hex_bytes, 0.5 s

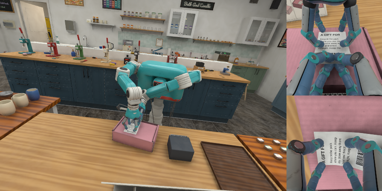R -22 484 617, 0 100 0, 87 0 49, 53, tips 0 -33 123, 33 0 123, 0 33 123, -33 0 123. L -6 482 685, -26 43 -86, -77 -63 -8, 4, tips 0 9 122, 8 0 121, 0 -8 121, -8 0 121. Base. Camera 1387, 4 41 91, 100 -9 0

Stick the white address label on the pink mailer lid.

7FA7F888180080080092F800800800800800800800800800800800800800800800800800800FF48008008008008008007F37FE7FC800800800800800800
